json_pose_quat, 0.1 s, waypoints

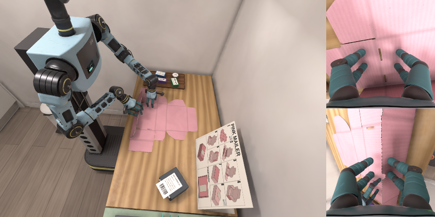R 328 -14 72, 56 -1 -83, -83 0 -56, 29, tips 19 -23 131, 19 22 131, -19 24 131, -19 -23 131. L 402 131 17, 0 0 -100, -17 -99 0, 64, tips 19 40 131, 19 -40 131, -19 -40 131, -19 41 131. Base. Camera 481 -644 950, 1 61 -79, 100 6 6
{"right": {"position": [0.328, -0.014, 0.072], "rotation": [0.203, -0.675, 0.678, -0.208], "gripper": 0.029, "thumb": [0.019, -0.023, 0.131], "index": [0.019, 0.022, 0.131], "middle": [-0.019, 0.024, 0.131], "ring": [-0.019, -0.023, 0.131]}, "left": {"position": [0.402, 0.131, 0.017], "rotation": [0.002, 0.996, -0.086, 0.002], "gripper": 0.064, "thumb": [0.019, 0.040, 0.131], "index": [0.019, -0.040, 0.131], "middle": [-0.019, -0.040, 0.131], "ring": [-0.019, 0.041, 0.131]}, "base": [0.000, 0.000, 0.000]}

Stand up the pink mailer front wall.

{"right": {"position": [0.350, -0.014, 0.060], "rotation": [0.226, -0.668, 0.670, -0.232], "gripper": 0.024, "index": [0.019, 0.017, 0.129], "middle": [-0.019, 0.017, 0.130]}, "left": {"position": [0.401, 0.132, 0.008], "rotation": [0.000, 0.996, -0.089, -0.002], "gripper": 0.066, "thumb": [0.019, 0.042, 0.132], "index": [0.019, -0.041, 0.131], "middle": [-0.019, -0.041, 0.132], "ring": [-0.019, 0.043, 0.132]}, "base": [0.001, 0.001, 0.001]}
